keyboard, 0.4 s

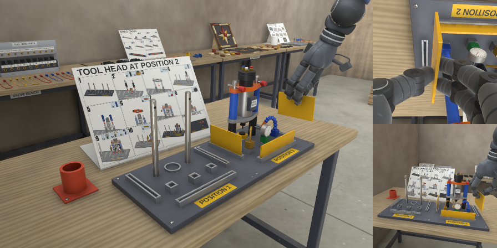R 342 240 861, -28 93 24, -75 -5 -66, 0, tips 0 -11 176, 15 11 178, -15 11 178. Base. Camera 1213, 0 36 93, 100 0 0

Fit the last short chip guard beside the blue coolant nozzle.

> a32 f50 w64
